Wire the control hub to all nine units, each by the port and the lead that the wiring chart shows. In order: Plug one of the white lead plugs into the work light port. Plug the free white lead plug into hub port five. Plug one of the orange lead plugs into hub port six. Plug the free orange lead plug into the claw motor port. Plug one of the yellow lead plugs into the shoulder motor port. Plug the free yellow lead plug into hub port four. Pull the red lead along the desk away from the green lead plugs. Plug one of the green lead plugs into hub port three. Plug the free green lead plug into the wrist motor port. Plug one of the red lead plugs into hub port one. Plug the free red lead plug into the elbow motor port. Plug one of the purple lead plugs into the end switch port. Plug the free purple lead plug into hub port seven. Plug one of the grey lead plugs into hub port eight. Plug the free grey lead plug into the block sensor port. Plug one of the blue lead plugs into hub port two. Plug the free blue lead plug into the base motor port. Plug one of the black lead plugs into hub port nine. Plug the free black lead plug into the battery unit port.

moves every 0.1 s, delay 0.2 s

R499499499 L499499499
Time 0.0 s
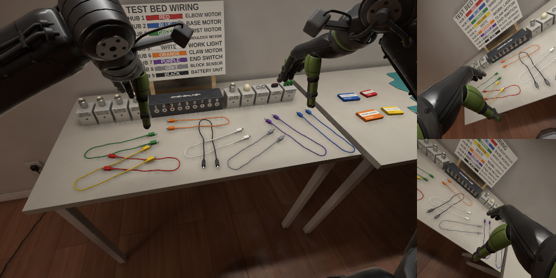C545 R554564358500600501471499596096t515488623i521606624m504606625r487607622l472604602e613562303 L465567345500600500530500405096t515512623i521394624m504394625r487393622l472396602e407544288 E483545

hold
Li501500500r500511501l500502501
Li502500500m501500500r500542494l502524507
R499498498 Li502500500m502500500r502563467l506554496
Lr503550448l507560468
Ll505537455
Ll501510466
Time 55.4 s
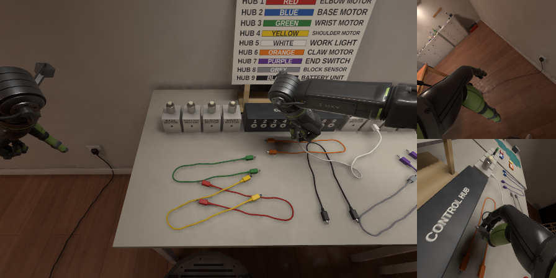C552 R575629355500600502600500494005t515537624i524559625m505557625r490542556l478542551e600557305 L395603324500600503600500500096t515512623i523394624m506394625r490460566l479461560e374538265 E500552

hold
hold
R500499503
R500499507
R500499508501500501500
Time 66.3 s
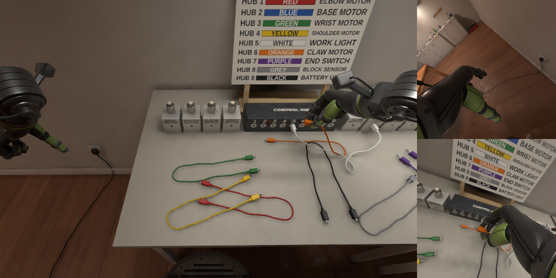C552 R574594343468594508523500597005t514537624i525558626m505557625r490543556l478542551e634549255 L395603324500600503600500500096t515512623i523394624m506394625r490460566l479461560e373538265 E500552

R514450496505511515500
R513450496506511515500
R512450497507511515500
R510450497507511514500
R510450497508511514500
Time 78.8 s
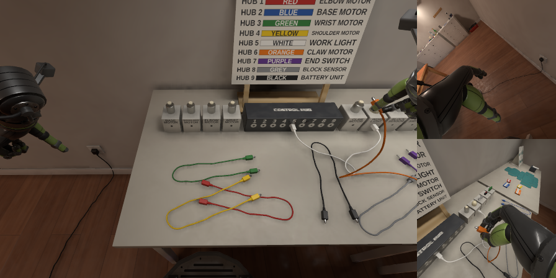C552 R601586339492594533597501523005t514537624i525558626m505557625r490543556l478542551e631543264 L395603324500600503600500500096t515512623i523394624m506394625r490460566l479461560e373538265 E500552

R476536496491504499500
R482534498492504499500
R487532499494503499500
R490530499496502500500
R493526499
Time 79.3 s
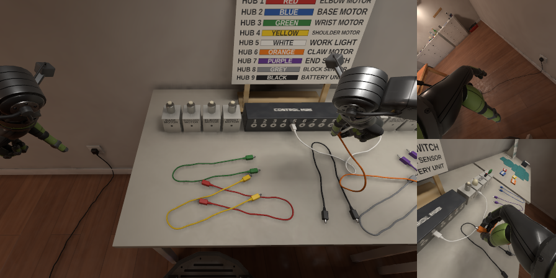C552 R588606337497598517599500514005t514537624i525558626m505557625r490543556l478542551e622544282 L395603324500600503600500500096t515512623i523394624m506394625r490460566l479461560e374538265 E500552

R495522499499500500500
R496519499
R498515500
R499511500
R499507499
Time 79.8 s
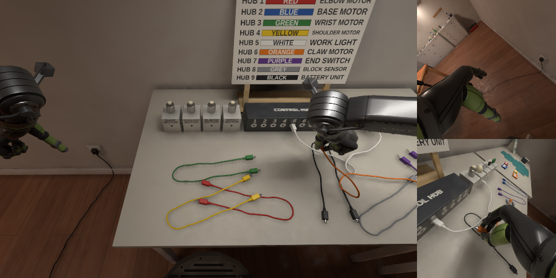C552 R584620337498599514599500513005t514537624i525558626m505557625r490543556l478542551e619548287 L395603324500600503600500500096t515512623i523394624m506394625r490460566l479461560e374538265 E500552

R500503499
hold
hold
R500499499
R500500500
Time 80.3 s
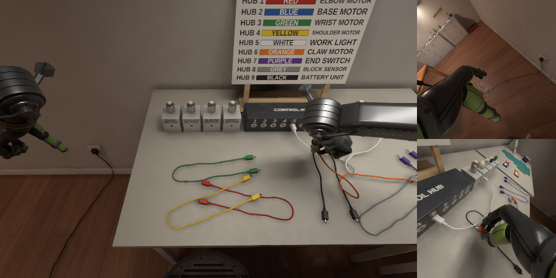C552 R584623337498599514599501513005t514537624i525558626m505557625r490543556l478542551e619549288 L395603324500600503600500500096t515512623i523394624m506394625r490460566l479461560e374538265 E500552

R500501506499502500500
R500503512498504500500
R500505519497507500500
R501507522495510500500
R500507523495511500500
R500505522495510500500e477502521
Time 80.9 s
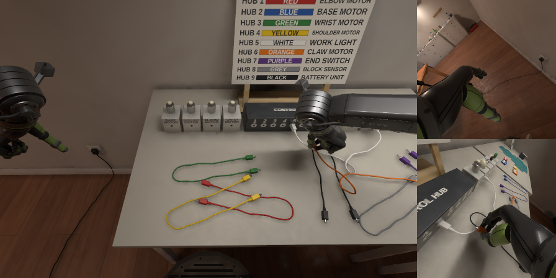C552 R584625345499600509600501502005t514537624i525558626m505557625r490543556l478542551e613551294 L395603324500600503600500500096t515512623i523394624m506394625r490460566l479461560e374538265 E500552

R500504519496508500500
R500503516498505500500
R500502511499503500500
R501501507
R501500503
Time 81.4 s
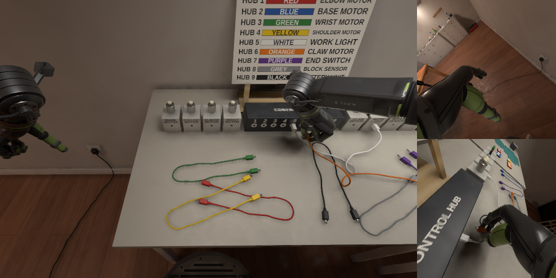C552 R584628355500600502599501489005t514537624i525558626m505557625r490543556l478542551e604552302 L395603324500600503600500500096t515512623i523394624m506394625r490460566l479461560e374538265 E500552

hold
hold
R501499503
R501499507
R501499508
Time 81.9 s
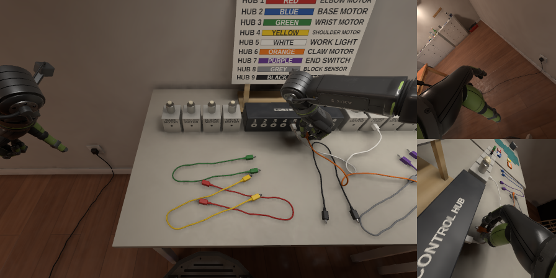C552 R584628357500600502599501489005t514537624i525558626m505557625r490543556l478542551e603553303 L395603324500600503600500500096t515512623i523394624m506394625r490460566l479461560e374538265 E500552

R501499507
R500499505
R500499503
R501499502
R501499501
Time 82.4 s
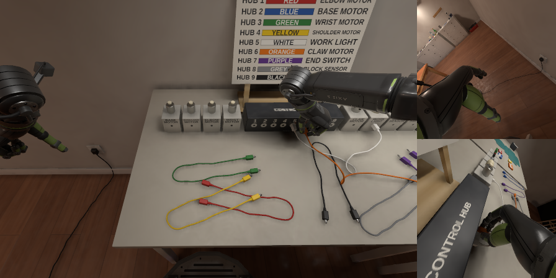C552 R584628361500600502599501489005t514537624i525558626m505557625r490543556l478542551e600553304 L395603324500600503600500500096t515512623i523394624m506394625r490460566l479461560e374538265 E500552

R501499501
R500499501
R500499502
hold
hold
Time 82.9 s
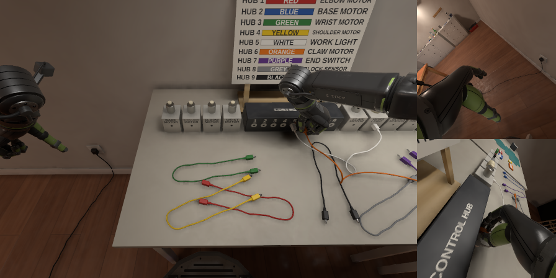C552 R584628362500600502599500489005t514537624i525557626m505557625r490543556l478542551e600553305 L395603324500600503600500500096t515512623i523394624m506394625r490460566l479461560e374538265 E500552

R500499501
hold
hold
hold
hold
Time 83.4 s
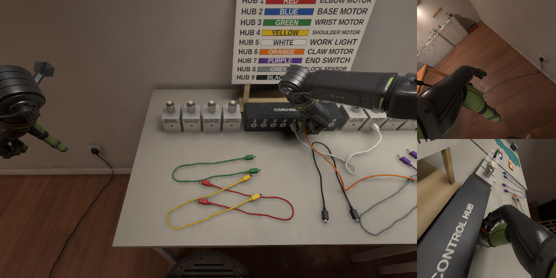C552 R584628362500600502599500489005t514537624i525558626m505557625r490543556l478542551e599553305 L395603324500600503600500500096t515512623i523394624m506394625r490460566l479461560e374538265 E500552

R500498502500504500500
R498498504499506500500
R498498504499505500500
R498498505500504500500
R499498506
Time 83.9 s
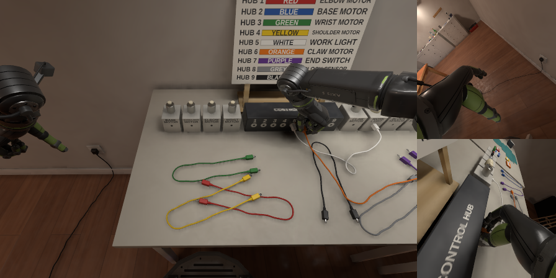C552 R584628363500600500598500482005t513537624i525557626m505557625r490543556l478542551e597554307 L395603324500600503600500500096t515512623i523394624m506394625r490460566l479461560e374538265 E500552

R499498506
R499498506
R499498507
R499498508
R499498509
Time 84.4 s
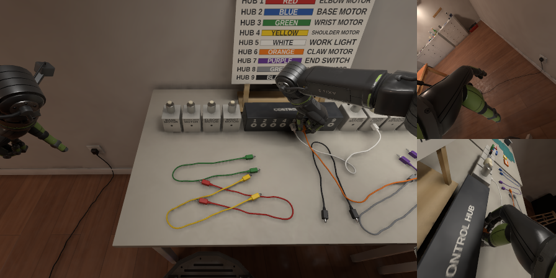C552 R584628364500600499598500480005t512537624i524557626m505557625r490543556l478542551e595555309 L395603324500600504600500500096t515512623i523394624m506394625r490460566l479461560e374538266 E500552

hold
hold
hold
R499498502502497500500
R500498499503495500500
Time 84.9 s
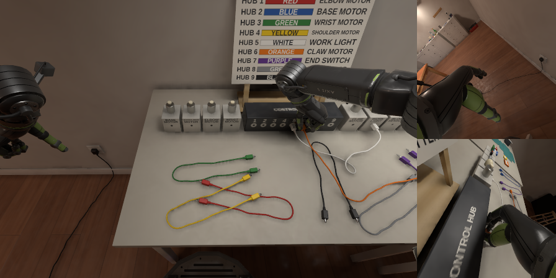C552 R584628365500600499598499481005t512538624i525558626m505558626r490543556l478542551e594555309 L395603324500600504600500500096t515512623i523394624m506394625r490460566l479461560e374538266 E500552

R501498498502494501500
R501498497501495501500
R500498497501497500500
hold
hold
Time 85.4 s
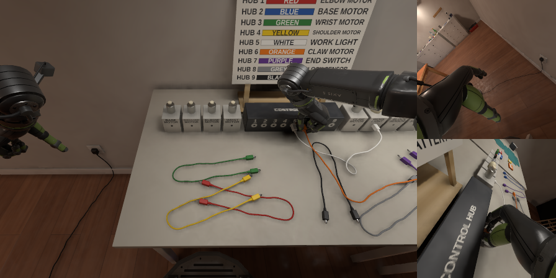C552 R584628363500600502599500488005t514537624i525558626m505557625r490543556l478542551e598554306 L395603324500600503600500500096t515512623i523394624m506394625r490460566l479461560e374538265 E500552

R501498499m500486493
R501498500t503519492i497490496m500491495r500499502l500499501
Rt502504498i499500498m501501498r500499504l501499504
Rt501493500i500506500m501508500r500497507l500499505
Rt501491501i500507500m501508501r500498507l500499504
R501496500t501491501i499506500m501508501r500499505
R501492499t500496500i499503500m500502500l500500502
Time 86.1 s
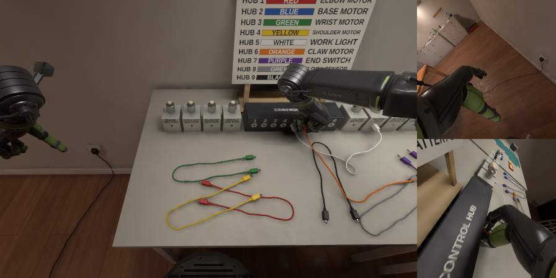C552 R584628364500600502599500489016t515532624i524563625m506563625r490540563l478540556e598553306 L395603324500600503600500500096t515512623i523394624m506394625r490460566l479461560e374538265 E500552

R500486498r500500502
R500481495i500499500l501500502
R500477490i500499500
R501477479
R501479471l500499501
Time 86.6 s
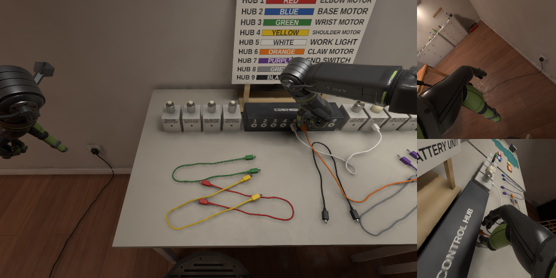C552 R584621363500600502599500489023t515528624i524566625m506566625r490540566l478540559e601549304 L395603324500600503600500500096t515512623i523394624m506394625r490460566l479461560e374538264 E500552

R501483469
R501487471e514487487
R501490476e509484490
R501493481e506490493
R500497489e503495496
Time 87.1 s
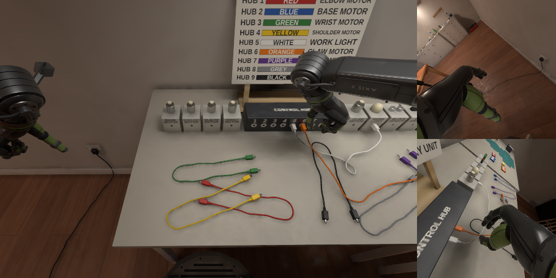C552 R584612347500600503599500489022t515528624i524565625m506566625r490540566l478539560e609543297 L395603324500600503600500500096t515512623i523394624m506394625r490460566l479461560e373538265 E500552

Re501500499
R500499499
R501499499
hold
hold
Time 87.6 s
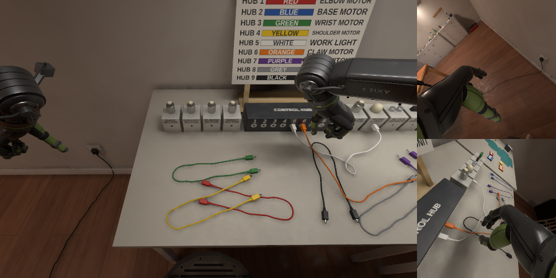C552 R584611344500600502599500489022t515528624i524565625m506566625r490540566l478539560e610542296 L395603324500600503600500500096t515512623i523394624m506394625r490460566l479461560e374538265 E500552

B500496500
B500485500
B500470500
B501458500
B501454500
B501458500
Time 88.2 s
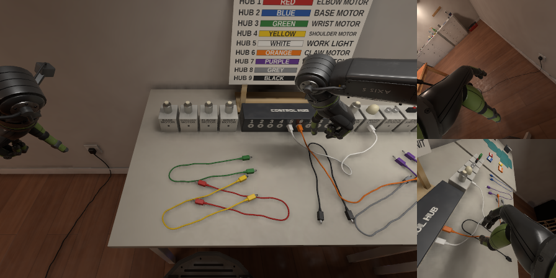C552 R586611344500600502599500489022t515528624i524565625m506566625r490540566l478539560e613542295 L396603324501600503600499500096t515512623i523394624m506394625r490460566l479461560e376538266 E500552

B500468500
B500484500
hold
hold
hold
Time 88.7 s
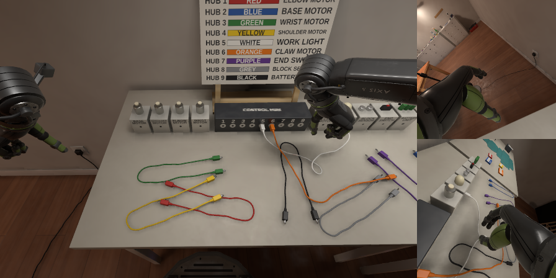C552 R583611344500600502599500489022t515528624i524565625m506566625r490540566l478539560e608542296 L393603324500600503600500500096t515512623i523394624m506394625r490460566l479461560e371539264 E500552

hold
hold
hold
hold
hold
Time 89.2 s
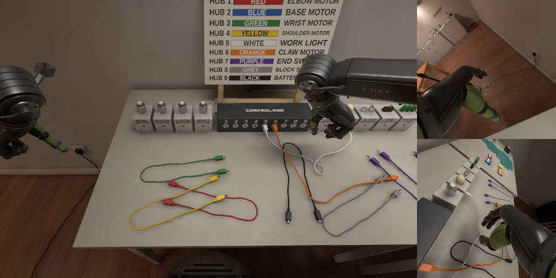C552 R584611344500600502599500489022t515528624i524565625m506566625r490540566l478539560e610542295 L395603324500600503600500500096t515512623i523394624m506394625r490460566l479461560e373538265 E500552

hold
R508500495500501500500
R519501491500504500500
R528501487500512500500
R534501484501520500500
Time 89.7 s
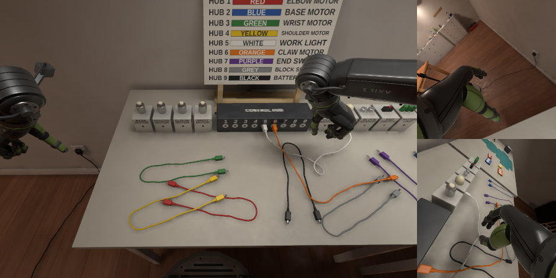C552 R587612343500600502599500487022t515528624i524565625m506566625r490540566l478539560e613542293 L395603324500600503600500500096t515512623i523394624m506394625r490460566l479461560e374538265 E500552

R538502482501529500500
R540502481500535500500
R541502481500537500500
R540503481500538499500
R539503481500537499500
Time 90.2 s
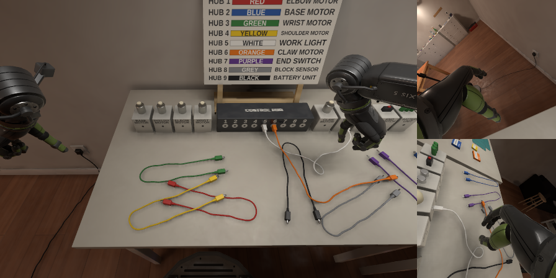C552 R609613334501600502577501436022t515528624i524565625m506566625r490540566l478539560e621546284 L395603324500600503600500500096t515512623i523394624m506394625r490460566l479461560e374538265 E500552

R537504481500535500500
R535506482500531500500e507504490
R532509485501526499500
R525512488501520499500
R518515490500514499500
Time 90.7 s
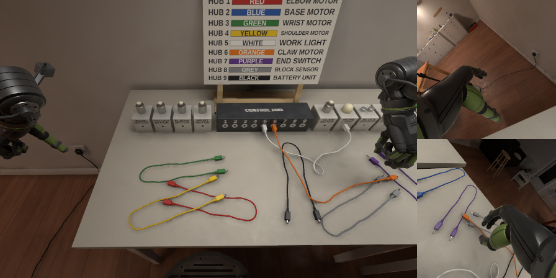C552 R627616325503600501528500404022t515528624i524565625m506566625r490540566l478539560e625549277 L395603324500600503600500500096t515512623i523394624m506394625r490460566l479461560e373538265 E500552

R511514494500507500500
R504511497
R500505499
hold
hold
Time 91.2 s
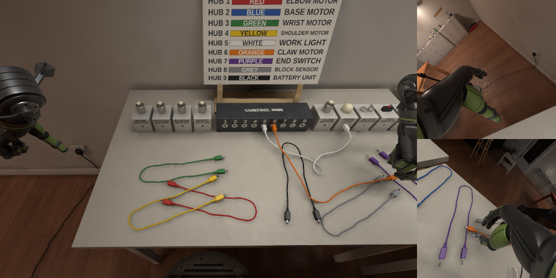C552 R634623322503600501511501401022t515528624i524565625m506566625r490540566l478539560e626552277 L395603324500600503600500500096t515512623i523394624m506394625r490460566l479461560e373538265 E500552

R506502499500499500500
R513505498500497500500
R518508497500496499500
R520508497500495499500
R520509497500495500500
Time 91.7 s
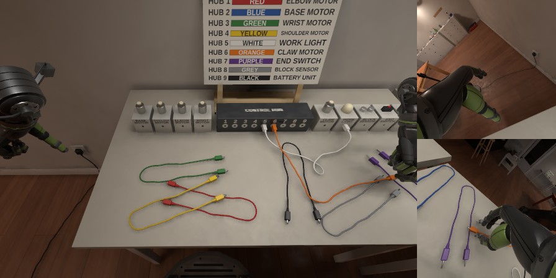C552 R638625321503600501514500401022t515528624i524565625m506566625r490540566l478539560e626553277 L395603324500600503600500500096t515512623i523394624m506394625r490460566l479461560e373538265 E500552

R519510497500495500500
R516512498501496500500
R511514499501497500500
R506512499
R501509499
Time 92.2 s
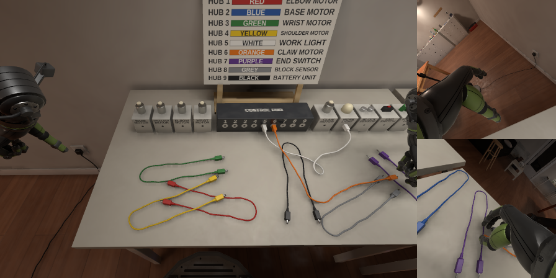C552 R648633321503600501523501403022t515528624i524565625m506566625r490540566l478539560e625556278 L395603324500600503600500500096t515512623i523394624m506394625r490460566l479461560e373538265 E500552

R496505499
R491501499
R489499499
R489498500
R490498500
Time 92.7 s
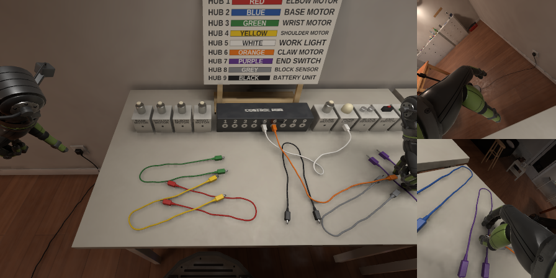C552 R646636320503600502523501403022t515528624i524565625m506566625r490540566l478539560e625557278 L395603324500600503600500500096t515512623i523394624m506394625r490460566l479461560e373538265 E500552

R490499500
R489499499
R489499499
R491500500
R493500500
